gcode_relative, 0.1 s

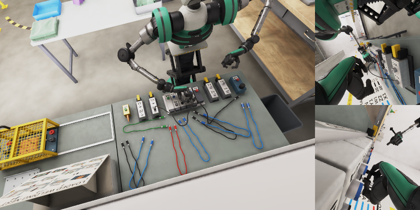R 444 -137 87, 90 30 -30, -30 95 4, 3, tips 18 34 107, 19 58 107, 6 46 62, -10 44 56, -22 42 51. L 332 172 167, 80 -43 -42, 47 88 0, 12, tips 17 -28 106, 17 -66 108, 6 -44 74, -10 -40 66, -21 -39 59. Base. Camera 877 -386 992, -46 3 -89, 25 96 -9

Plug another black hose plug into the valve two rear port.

T1 G91 G1 X-0.6 Y-0.8 Z-0.1 A0.9 B0.2 C0.0 S0.0
T1 M100 (thumb) 0.0 1.9 -1.0
T1 M100 (index) 0.3 -1.5 -1.3
T2 G91 G1 X0.0 Y0.0 Z0.0 A0.0 B0.0 C0.0 S11.8
